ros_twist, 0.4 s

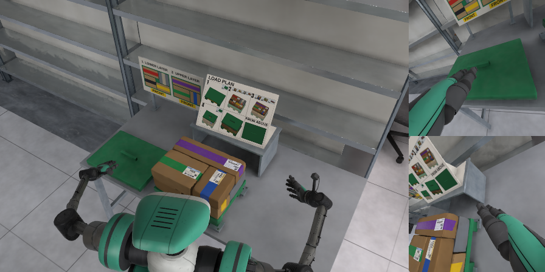R 575 -290 286, -6 96 -27, 86 -9 -51, 30, tips 56 104 74, 27 145 95, 5 153 102, -17 145 98, -40 123 85. L 529 583 122, 11 -14 -98, -96 -25 -7, 30, tips 56 -104 74, 27 -144 97, 4 -154 102, -17 -145 98, -40 -123 85. Base. Camera -506 -304 1643, 68 23 -70, 29 -96 -3

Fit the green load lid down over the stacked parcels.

right_twist: {linear: {x: 0.000, y: 0.000, z: 0.000}, angular: {x: 0.00, y: 0.00, z: 0.00}}
right_gripper: {position: 0.030}
right_thumb: {thumb_x: 0.000, thumb_y: 0.000, thumb_z: 0.000}
right_index: {index_x: 0.000, index_y: 0.000, index_z: 0.000}
right_middle: {middle_x: 0.000, middle_y: 0.000, middle_z: 0.000}
right_ring: {ring_x: 0.000, ring_y: 0.000, ring_z: 0.000}
right_little: {little_x: 0.000, little_y: 0.000, little_z: 0.000}
left_twist: {linear: {x: 0.000, y: -0.001, z: 0.000}, angular: {x: 0.00, y: 0.00, z: 0.00}}
left_gripper: {position: 0.030}
left_thumb: {thumb_x: 0.000, thumb_y: 0.000, thumb_z: 0.000}
left_index: {index_x: 0.000, index_y: 0.000, index_z: 0.000}
left_middle: {middle_x: 0.000, middle_y: 0.000, middle_z: 0.000}
left_ring: {ring_x: 0.000, ring_y: 0.000, ring_z: 0.000}
left_little: {little_x: 0.000, little_y: 0.000, little_z: 0.000}
cmd_vel: {linear: {x: -0.014, y: 0.071}, angular: {z: -0.095}}
